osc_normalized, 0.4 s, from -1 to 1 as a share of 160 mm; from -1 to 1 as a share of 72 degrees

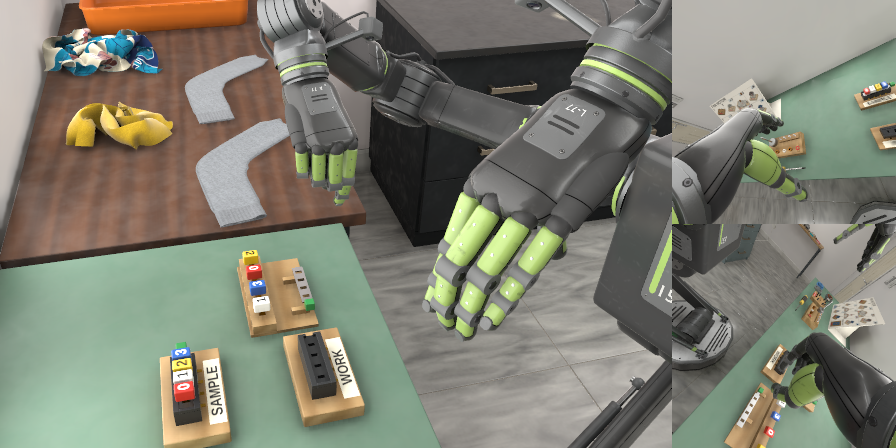R 338 -388 199, 0 1 -100, 20 98 1, 13, tips 15 26 124, 15 65 125, 6 43 74, -10 40 66, -21 39 59. L 424 -40 344, 0 0 -100, -100 0 0, 96, tips 15 12 123, 21 -106 124, 4 -106 125, -13 -107 122, -28 -104 102. Base. Camera 731 193 649, -46 -67 -59, -83 56 1

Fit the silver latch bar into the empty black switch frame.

[0.092, 0.022, -0.167, 0.006, -0.003, 0.319, 0.88, 0.001, 0.025, 0.001, 0.000, -0.010, 0.002, 0.001, -0.001, 0.000, -0.003, 0.000, 0.004, 0.000, 0.000, 0.000, 0.004, 0.002, -0.001, 0.000, 0.000, 0.000, -1.00, 0.000, 0.000, 0.000, 0.000, 0.000, 0.000, 0.000, 0.000, 0.000, 0.000, 0.000, 0.000, 0.000, 0.000, 0.000, 0.000, 0.000, 0.000]
